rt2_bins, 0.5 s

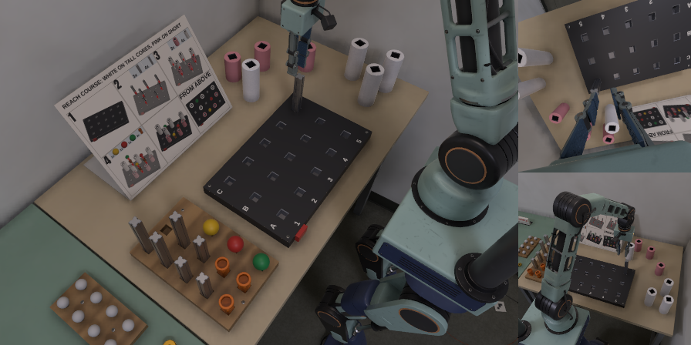R 492 -147 226, 1 0 -100, -1 100 0, 30. Camera 84 574 929, 33 -46 -82, -81 -59 0

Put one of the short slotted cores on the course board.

0 113 218 142 128 128 128 188
